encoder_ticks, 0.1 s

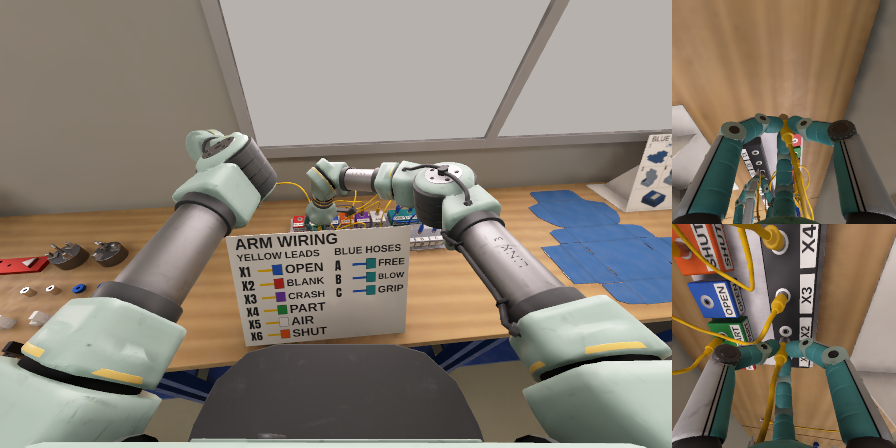R joints 87 -1 -108 58 -107 74 67, 609 56 88, 13 12 -98, -88 48 -6, 7, tips 0 -14 144, 8 5 143, -9 5 143. L joints 95 -15 112 61 63 85 -40, 664 288 145, 17 -11 -98, 85 52 9, 7, tips 0 13 143, 9 -5 143, -10 -5 142. Torso joints 456. Base. Head 0 46. Camera 109 1 643, 69 0 -72, 0 -100 0
3036,2039,818,2707,826,2894,2811,7,0,-14,144,8,5,143,-9,5,143,3125,1882,3326,2737,2764,3013,1593,7,0,13,143,9,-5,143,-10,-5,142,456,0,0,2048,2049,2570

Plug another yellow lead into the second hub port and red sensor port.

3033,2039,818,2705,820,2885,2815,24,0,12,127,-21,-12,117,20,-12,117,3123,1882,3326,2736,2767,3011,1594,17,-2,-13,125,-11,10,127,17,15,116,456,0,0,2048,2049,2570
